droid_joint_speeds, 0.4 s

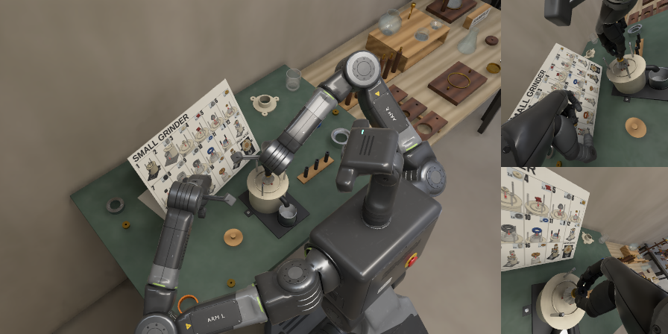R joints 131 4 -106 111 -84 96 -39, 389 3 989, 0 0 -100, 75 -66 0, 15, tips 15 29 124, 24 57 125, 5 60 125, -10 43 56, -22 42 50. L joints 76 68 -48 124 91 -78 10, 409 222 1002, 0 0 -100, -70 71 0, 30, tips 16 -16 107, 16 -78 108, 6 -44 74, -10 -40 66, -21 -39 60. Torso joints 229. Base. Camera -160 529 2078, 44 -37 -82, -65 -76 -1

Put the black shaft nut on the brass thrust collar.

[-0.01, 0.01, -0.01, 0.01, -0.01, -0.01, 0.00, 1.00, -0.003, 0.003, -0.002, 0.000, 0.000, 0.000, 0.000, 0.000, 0.000, 0.000, 0.000, 0.000, 0.000, 0.000, 0.000, 0.00, 0.00, 0.00, 0.00, 0.00, 0.00, 0.00, 0.68, 0.000, 0.000, 0.000, 0.000, 0.000, 0.000, 0.000, 0.000, 0.000, 0.000, 0.000, 0.000, 0.000, 0.000, 0.000, 0.000, 0.000, 0.000, 0.000]
